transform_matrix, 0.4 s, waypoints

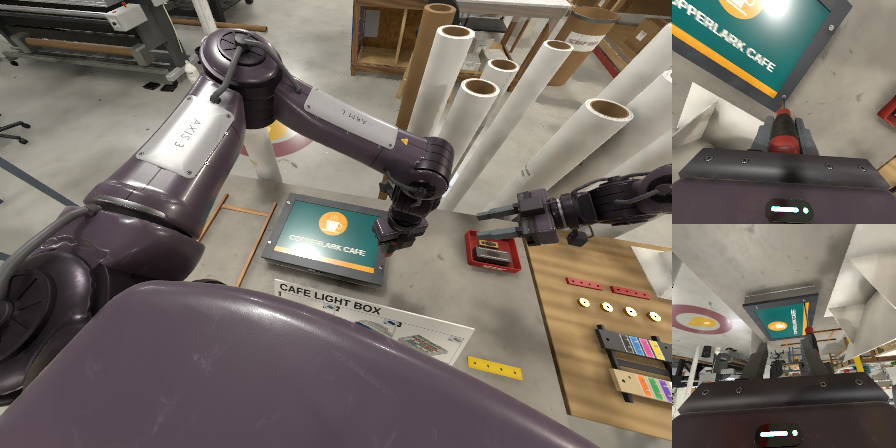R 518 -186 1175, -6 71 -71, -100 -8 1, 47. L 424 -2 1097, 0 0 -100, 61 -79 0, 29. Base. Head 23 57. Camera 122 25 1627, 49 21 -84, 39 -92 0
right matrix: 0.051 -0.997 -0.061 0.518 -0.704 -0.079 0.706 -0.186 -0.708 0.007 -0.706 1.175; gripper: 0.047
left matrix: 0.791 0.612 0.002 0.424 0.612 -0.791 0.002 -0.002 0.003 0.000 -1.000 1.097; gripper: 0.029
base: 0.000 0.000 0.000
head: 0.399 0.999

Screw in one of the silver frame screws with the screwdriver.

right matrix: 0.053 -0.997 -0.059 0.517 -0.704 -0.080 0.706 -0.186 -0.708 0.004 -0.706 1.175
left matrix: 0.069 0.998 -0.002 0.423 0.998 -0.069 0.003 -0.002 0.002 -0.002 -1.000 1.097; gripper: 0.000
